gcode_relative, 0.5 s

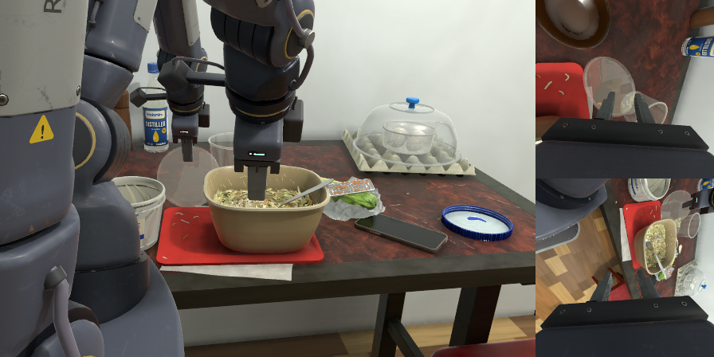R 273 140 984, 11 53 -84, 17 82 54, 46. L 212 594 868, 6 49 -87, 11 86 49, 34. Camera 165 -422 1201, 20 91 -36, 98 -19 5

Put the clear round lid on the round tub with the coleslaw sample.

T1 G91 G1 X0.3 Y-0.4 Z0.0
T2 G91 G1 X-4.7 Y-41.9 Z5.4 A13.5 B-1.9 C-0.6 S33.9
